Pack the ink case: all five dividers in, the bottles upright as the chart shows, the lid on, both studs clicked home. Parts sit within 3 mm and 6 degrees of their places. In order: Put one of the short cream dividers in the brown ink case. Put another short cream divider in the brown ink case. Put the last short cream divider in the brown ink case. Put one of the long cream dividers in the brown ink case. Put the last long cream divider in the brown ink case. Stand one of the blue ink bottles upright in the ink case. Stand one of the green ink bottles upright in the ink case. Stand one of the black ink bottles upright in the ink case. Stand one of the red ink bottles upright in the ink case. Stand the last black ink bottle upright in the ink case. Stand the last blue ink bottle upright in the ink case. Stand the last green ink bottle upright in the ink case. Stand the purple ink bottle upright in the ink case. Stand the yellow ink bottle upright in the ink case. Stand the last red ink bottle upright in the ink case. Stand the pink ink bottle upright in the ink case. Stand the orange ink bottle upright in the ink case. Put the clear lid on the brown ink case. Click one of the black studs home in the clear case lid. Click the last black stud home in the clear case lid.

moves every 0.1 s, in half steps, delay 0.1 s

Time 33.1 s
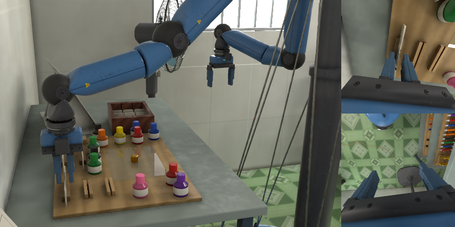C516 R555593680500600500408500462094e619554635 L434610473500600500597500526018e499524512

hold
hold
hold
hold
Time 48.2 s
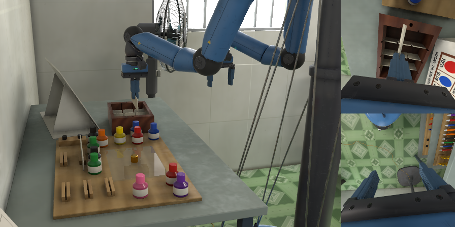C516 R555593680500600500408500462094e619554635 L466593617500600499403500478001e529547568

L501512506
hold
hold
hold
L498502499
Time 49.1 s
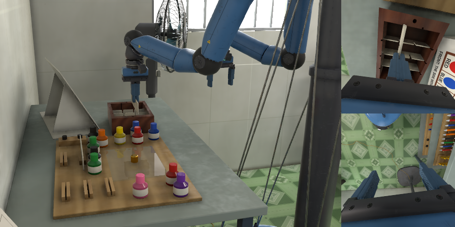C516 R555593680500600500408500462094e619554635 L465597617500600500403500478001e529547568

hold
hold
hold
L500494500
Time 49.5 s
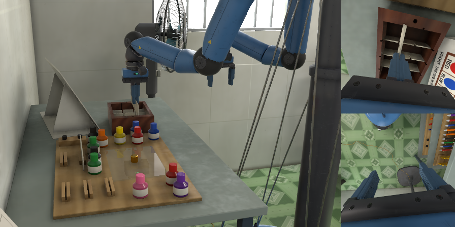C516 R555593680500600500408500462094e619554635 L466597617500600501403500477001e530547567

L500488500
L502488501
hold
L500498500
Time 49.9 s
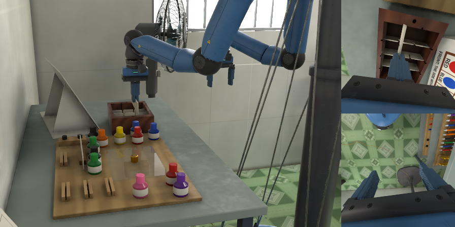C516 R555594680500600500408500462094e619554635 L466596617500600500403500478001e529547568

hold
L500500500
L500502500500502500500
L500504500
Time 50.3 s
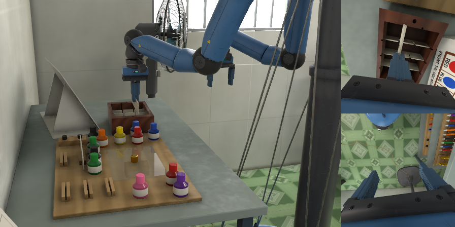C516 R555593680500600500408500462094e619554635 L466596617500600500402500478001e529547568

L501508498
L501510498
L501508498
hold
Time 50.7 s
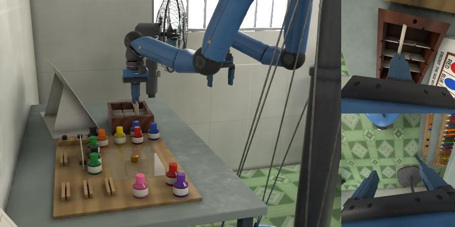C516 R555593680500600500408500462094e619554635 L466598617500600500402500478001e530547568

hold
hold
L501510498
L501520498
L501526498
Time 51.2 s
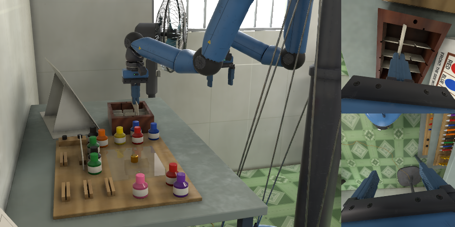C516 R555593680500600500408500462094e619554635 L466599617500600500402500478001e530547567

L500528500
L502536501
L502540501
L500538500
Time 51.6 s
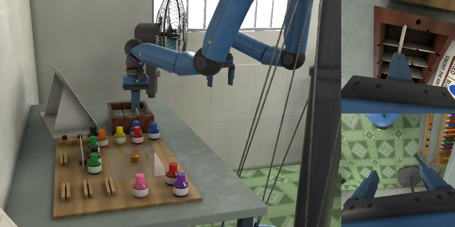C516 R555593680500600500408500462094e619554635 L466607617500600500402500478001e530547567

L497532500
L497516500
L498504499
hold
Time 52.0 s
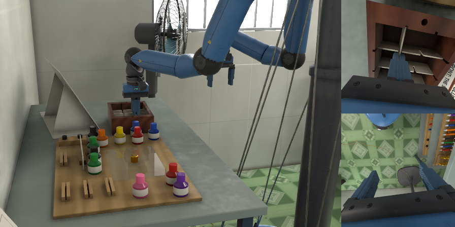C516 R555593680500600500408500462094e619554635 L466612617500600500402500478001e530547568

hold
L500502500500500500514
L500502500500500500512
hold
hold
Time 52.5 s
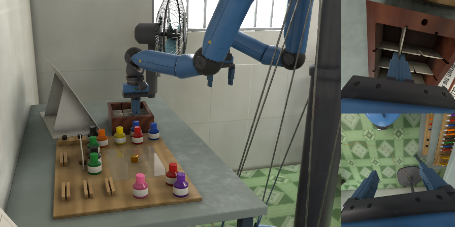C516 R555593680500600500408500462094e619554635 L466612617500600499402500478016e530547568

hold
hold
hold
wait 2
L500484500
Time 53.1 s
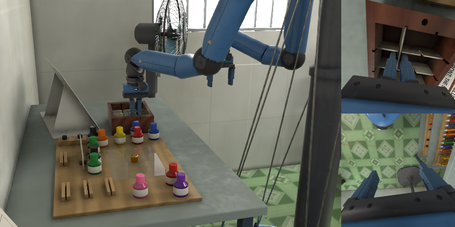C516 R555593680500600500408500462094e619554635 L466612617500600500402500478013e530547568

L500466500
L500456500
L498452496
L492458480
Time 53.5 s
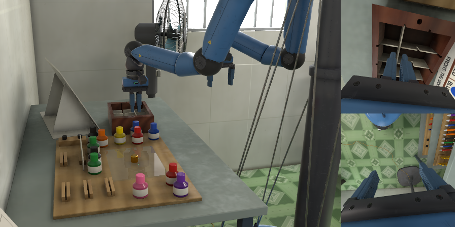C516 R555593680500600500408500462094e619554635 L465603617500600500402500478013e530547567

L484468457
L476480427
L468488404500498500505
L464496396
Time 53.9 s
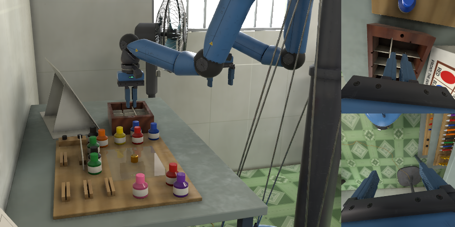C516 R555593680500600500408500462094e619554635 L460598602500600500403500478013e530548562

L465502397
L465502397
L462502397
L462502397499498502500
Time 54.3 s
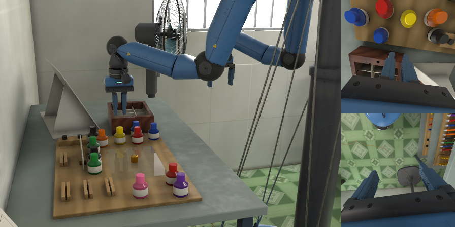C516 R555593680500600500408500462094e619554635 L452599579500600500403500478018e529549555

L462504397
L464502396498498499500
L466500395498498499500
L466500395
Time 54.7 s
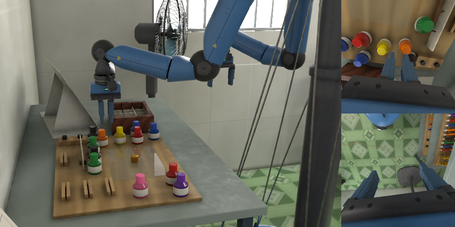C516 R555593680500600500408500462094e619554635 L445599556501600500403501476018e524547549

L462498395499498502500
L462496397
L465494404
L470500418
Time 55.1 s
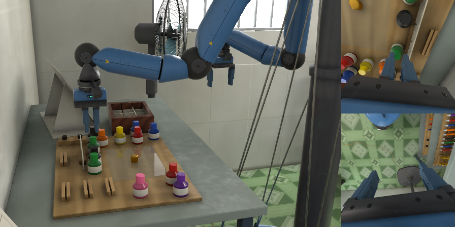C516 R555593680500600500408500462094e619554635 L437599534500600500403500475018e516544541

L477508435
L486514461
L493518483
L498512496
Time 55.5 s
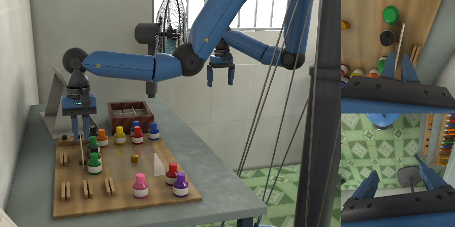C516 R555593680500600500408500462094e619554635 L433602524500600500403500475018e512541538

hold
hold
hold
L501514498500498500500
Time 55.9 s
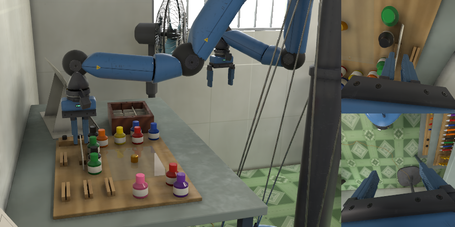C516 R555593680500600500408500462094e619554635 L433602524500600500403500475018e512541538

L501528498
L501532498
L500528500
L502518501
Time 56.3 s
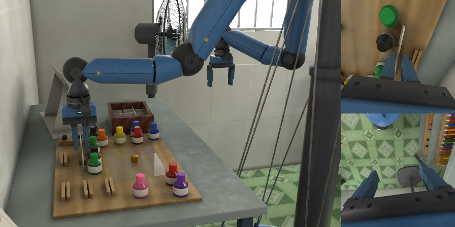C516 R555593680500600500408500462094e619554635 L433609524500600500403500474018e512541537

hold
hold
L500498500500500500481
hold
hold
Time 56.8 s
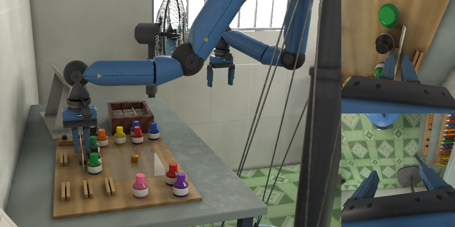C516 R555593680500600500408500462094e619554635 L433609524500600500403500474018e512541537

hold
hold
hold
L500498500
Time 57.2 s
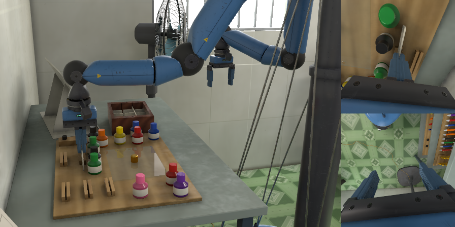C516 R555593680500600500408500462094e619554635 L433609524500600500403500474001e512541537

L500486500
L500470500
L500452500
L500442500
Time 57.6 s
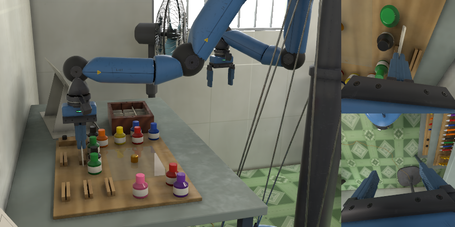C516 R555593680500600500408500462094e619554635 L433603524500600500403500474001e512541538

L500446500
L500458500
L500476500
hold
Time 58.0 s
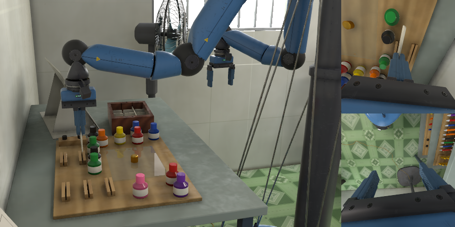C516 R555593680500600500408500462094e619554635 L433594524500600500403500474001e512541538

hold
hold
L516492516
L535484534
L552486559
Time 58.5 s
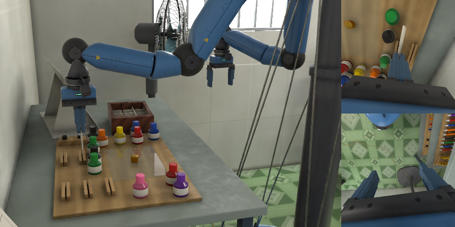C516 R555593680500600500408500462094e619554635 L435593526500600500403500474001e515543539

L562492578
L567496589500502500500
L564500592
L558502598
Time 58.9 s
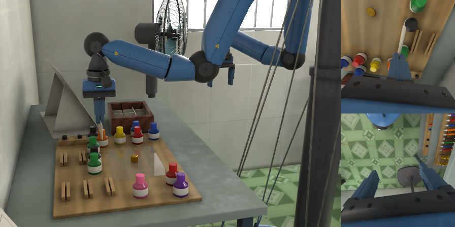C516 R555593680500600500408500462094e619554635 L449591543499600499403499475001e529549546

L551504605501502498500
L537504607
L524502605
L518500603501502498500
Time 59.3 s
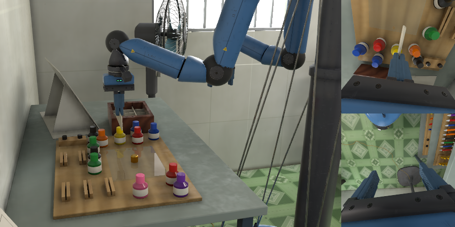C516 R555593680500600500408500462094e619554635 L458592566500600499403499476001e536551551

L513498602
L504498606
L496498610502502501500
L487498608
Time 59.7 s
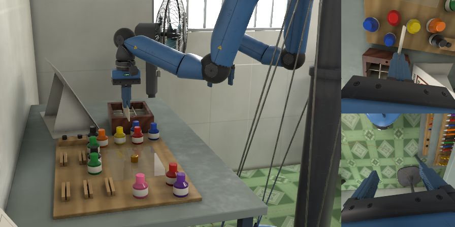C516 R555593680500600500408500462094e619554635 L460592589500600499403500477001e532549558

L481500602
L477504587
L476506569
L483512542
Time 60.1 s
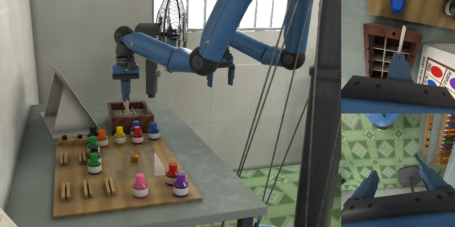C516 R555593680500600500408500462094e619554635 L456592609500600499403500478001e523544568

L492516519
L497510508
hold
hold
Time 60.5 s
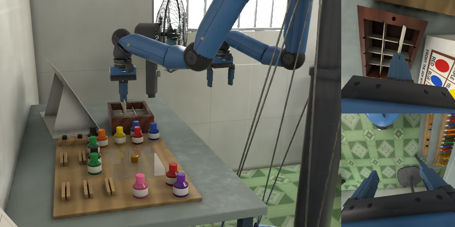C516 R555593680500600500408500462094e619554635 L454595614500600499403500478001e522543569

hold
L503504500500502500500
L504508501500504500500
L503512502
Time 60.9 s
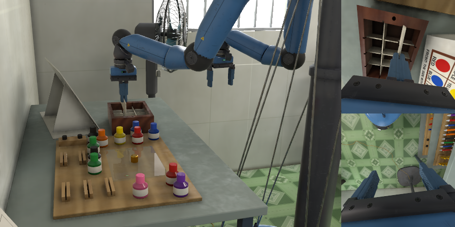C516 R555593680500600500408500462094e619554635 L455596614500600500402500479001e523544569

L499516502
L500512500
hold
hold
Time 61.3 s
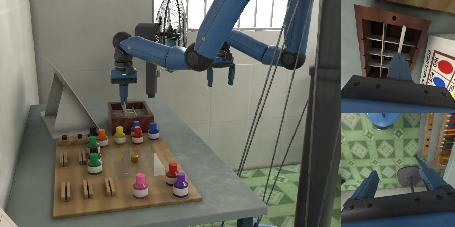C516 R555593680500600500408500462094e619554635 L455598614499600500402499479001e523544569

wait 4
L502498501
hold
hold
L500508500
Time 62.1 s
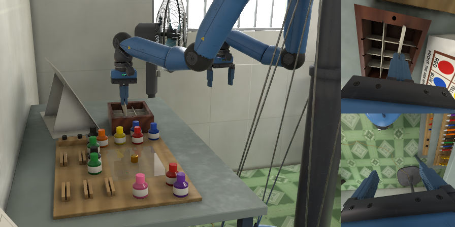C516 R555593680500600500408500462094e619554635 L455598614500600499402499479001e523544569

L500518500
L501524498
L501528498
L503536500
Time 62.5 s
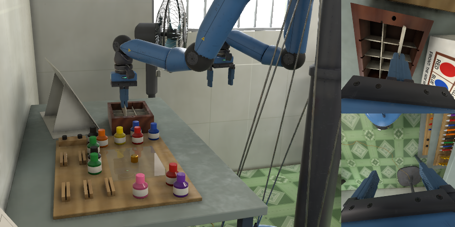C516 R555593680500600500408500462094e619554635 L455602614500600500402499479001e523544569

L502544501
L500542500
L500532500
L500516500
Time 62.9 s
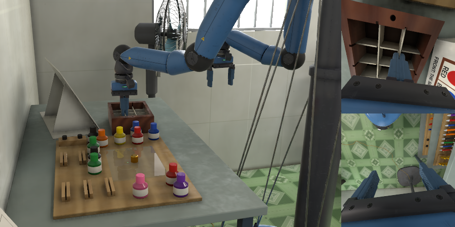C516 R555593680500600500408500462094e619554635 L455611614500600499402500479001e522544569

hold
hold
L500506500501500498500
hold
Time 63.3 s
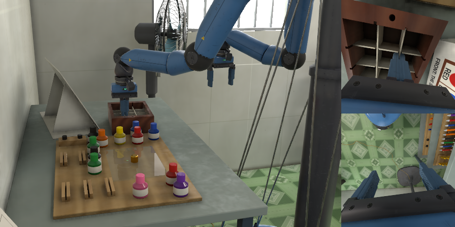C516 R555593680500600500408500462094e619554635 L455611614500600499402499479001e522543569

L500506500500500500514
L500506500500500500512
hold
hold
hold
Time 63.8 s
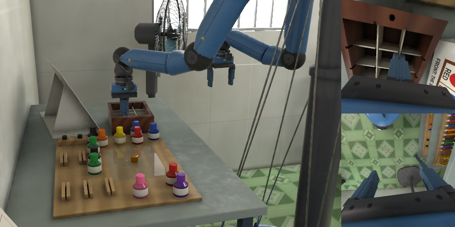C516 R555593680500600500408500462094e619554635 L455612614500600499402500479013e522543570

hold
hold
hold
hold
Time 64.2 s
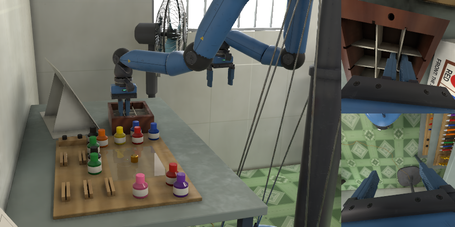C516 R555593680500600500408500462094e619554635 L455612614500600499402500479013e522543570

L500484500
L502466501
L503454500
L503450495
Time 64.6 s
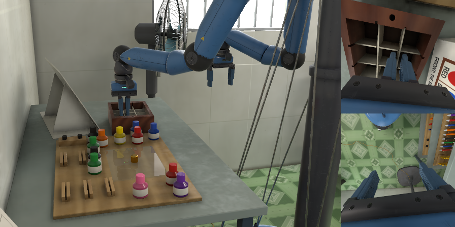C516 R555593680500600500408500462094e619554635 L455607614500600500402500479013e523544569

L509456480500494500500
L519468459500486500500
L530480433500476500500
L536486411500468500524
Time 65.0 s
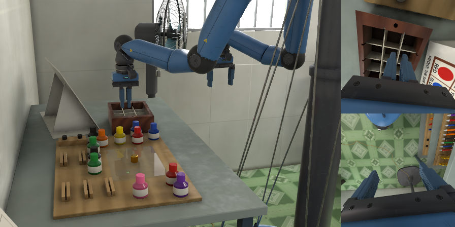C516 R555594680500600500408500462094e619554635 L458599608500600500404500472013e529547564

L542496400500466500500
L541502401498466499500
L535508417498472499500
L527512438498480499500
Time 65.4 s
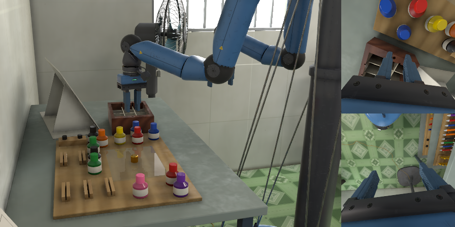C516 R555593680500600500408500462094e619554635 L466598587500600500414500449037e541552553

L516516460498488499500
L508520479
L503514492
L501504498500500500500
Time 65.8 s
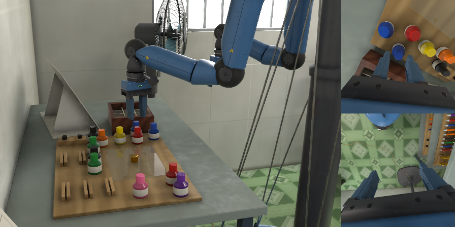C516 R555593680500600500408500462094e619554635 L470602579500600499418500443037e545553551

hold
hold
L501510498
L502520494
L502522494
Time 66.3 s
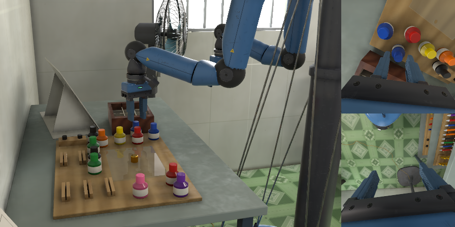C516 R555593680500600500408500462094e619554635 L470603579500600500418500443037e546553551

L502520497
L501512498
hold
hold
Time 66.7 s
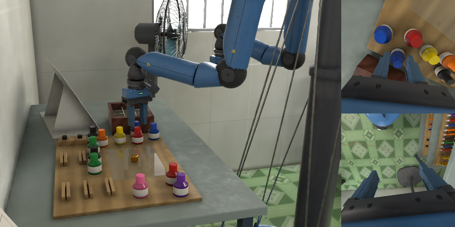C516 R555593680500600500408500462094e619554635 L470607578500600500418500443037e546553550

L500500500500500500462
hold
hold
hold
hold
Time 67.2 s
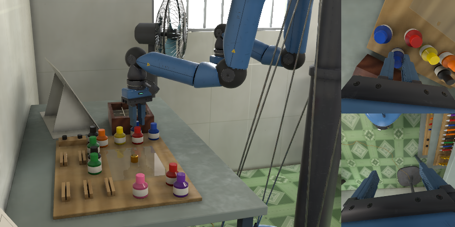C516 R555593680500600500408500462094e619554635 L470607578500600500418500443020e546553550

hold
L502488501
L502472501
L503452500
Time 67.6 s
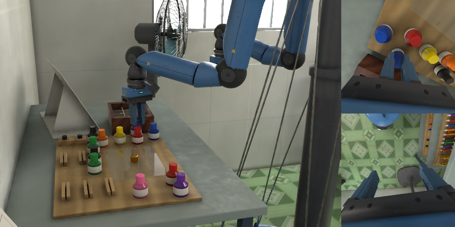C516 R555593680500600500408500462094e619554635 L470604578500600500418500443020e546553551

L503436500
L501438498
L500452500
L498470499
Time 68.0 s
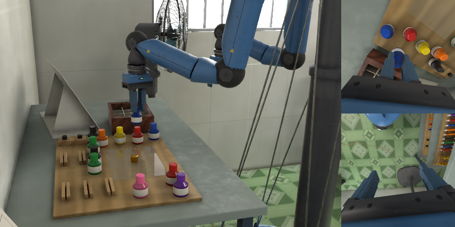C516 R555593680500600500408500462094e619554635 L470592578500600500418500443020e544553551

hold
L500498500
hold
hold
L491492520500496500500
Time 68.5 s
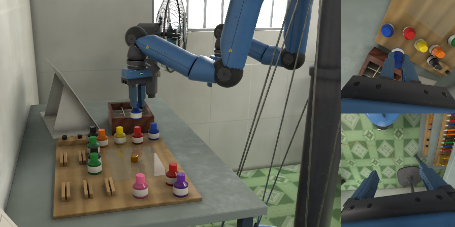C516 R555593680500600500408500462094e619554635 L470590578500600500418500443020e543553551

L480486545500492500500
L469486571500488500500
L462492591500482500500
L458494600502478501500
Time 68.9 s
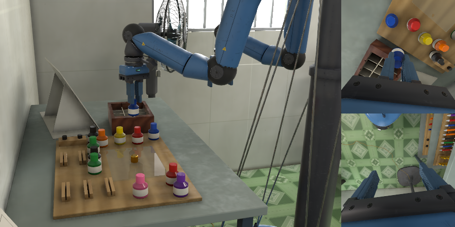C516 R555593680500600500408500462094e619554635 L465588589500600499422500437020e534550558

L459494599502478501500
L462496595502478501500
L461502597502478501500
L463504594502480501500
